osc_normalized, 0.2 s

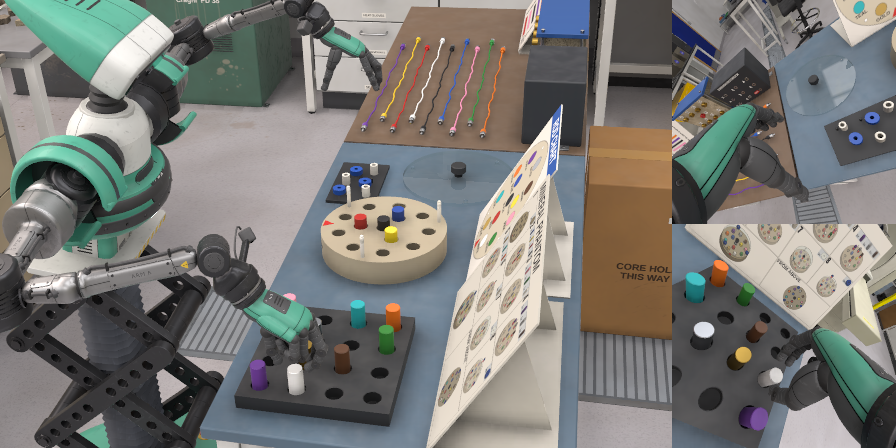R 497 -404 80, 0 0 -100, 100 -1 0, 36, tips 15 21 124, 23 72 126, 6 73 125, -10 40 66, -21 40 59. L 429 444 182, 0 0 -100, -99 -13 0, 96, tips 15 12 123, 21 -106 124, 4 -106 125, -13 -107 122, -28 -104 102. Base. Camera 849 -1539 1039, -20 83 -52, 98 20 -5

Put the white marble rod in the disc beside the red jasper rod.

[-0.005, 0.000, -0.079, 0.000, 0.000, 0.000, 0.35, 0.000, 0.014, 0.000, 0.000, -0.011, 0.000, 0.000, -0.010, 0.000, 0.006, 0.000, 0.000, 0.003, -0.007, 0.002, 0.000, 0.000, 0.000, 0.000, 0.000, 0.000, -1.00, 0.000, 0.000, 0.000, 0.000, 0.000, 0.000, 0.000, 0.000, 0.000, 0.000, 0.000, 0.000, 0.000, 0.000, 0.000, 0.000, 0.000, 0.000]
